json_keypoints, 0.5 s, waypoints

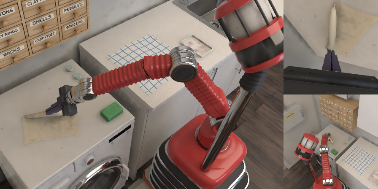R 584 566 954, 52 44 -73, -83 43 -34, 2. Camera -255 931 2120, 42 -50 -76, -69 -72 10
{"arm": {"points": [520.9, 513.3, 1041.1, 593.3, 561.1, 957.4, 574.6, 570.8, 949.8]}}

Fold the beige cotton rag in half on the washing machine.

{"arm": {"points": [461.5, 543.9, 1008.3, 544.4, 586.2, 931.6, 525.1, 596.2, 920.1]}}
